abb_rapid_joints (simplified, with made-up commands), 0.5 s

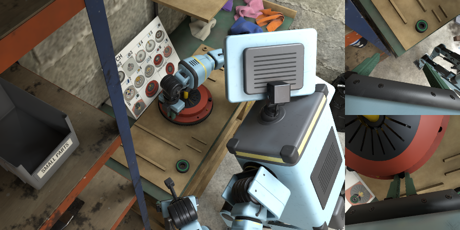R joints 136 2 -95 74 -77 89 -11, 535 48 71, 0 0 -100, -99 14 0, 14. L joints 150 115 -79 138 119 -94 -15, 289 398 154, 33 -35 -88, -72 -70 0, 110. Torso joints 299. Base. Camera 89 724 1237, 31 -48 -82, -84 -55 0
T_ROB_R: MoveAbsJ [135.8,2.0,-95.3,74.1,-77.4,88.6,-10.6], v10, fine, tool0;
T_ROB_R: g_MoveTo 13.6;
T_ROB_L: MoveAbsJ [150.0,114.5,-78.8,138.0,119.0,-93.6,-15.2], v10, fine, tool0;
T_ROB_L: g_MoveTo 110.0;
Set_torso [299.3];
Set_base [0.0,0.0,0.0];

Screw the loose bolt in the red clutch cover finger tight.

T_ROB_R: MoveAbsJ [136.5,2.0,-96.3,74.1,-76.5,87.9,10.3], v10, fine, tool0;
T_ROB_R: g_MoveTo 0.0;
T_ROB_L: MoveAbsJ [150.1,114.6,-78.7,138.1,119.1,-93.6,-15.2], v10, fine, tool0;
